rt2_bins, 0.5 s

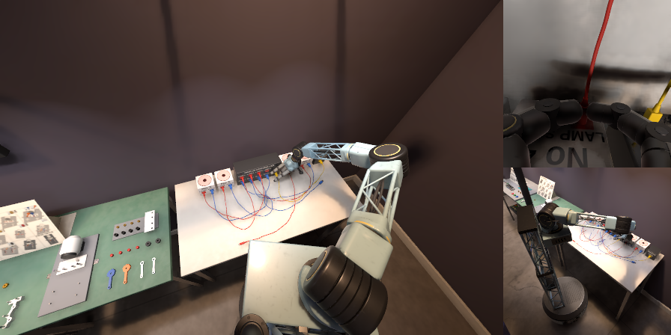R 793 19 933, 8 14 -99, -52 85 7, 3, tips 0 -17 158, 30 127 155, 0 9 159, -30 126 156. Base. Head 6 53. Camera 14 210 1988, 60 6 -80, 10 -100 0

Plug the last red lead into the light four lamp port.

0 129 128 127 129 126 127 244 128 113 137 128 128 128 128 148 142 128 131 125 128 128 128 128 128
